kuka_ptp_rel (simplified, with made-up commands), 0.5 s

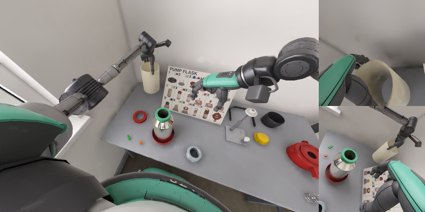R joints 84 54 -76 126 85 -61 5, 392 -44 1045, 2 0 -100, 41 91 1, 70, tips 15 4 125, 23 90 126, 6 89 125, -10 40 66, -21 39 59. L joints 62 28 -43 65 22 -79 52, 678 289 953, 0 -1 -100, -85 -52 0, 96, tips 15 21 119, 21 -110 121, 4 -111 123, -13 -107 121, -28 -112 97. Torso joints 296. Base. Head 19 48. Camera 106 26 1344, 58 22 -79, 32 -95 -2

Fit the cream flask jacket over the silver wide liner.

R: PTP_REL {A1 -2.37, A2 6.89, A3 3.27, A4 -8.17, A5 9.49, A6 -1.00, A7 -17.20}
R: GRIP(70.1)
L: PTP_REL {A1 7.00, A2 2.40, A3 2.17, A4 11.53, A5 3.93, A6 -16.11, A7 -0.34}
L: SET_thumb({thumb_x -0.9, thumb_y 1.2, thumb_z -0.4})
L: SET_little({little_x 0.0, little_y 6.0, little_z 3.5})
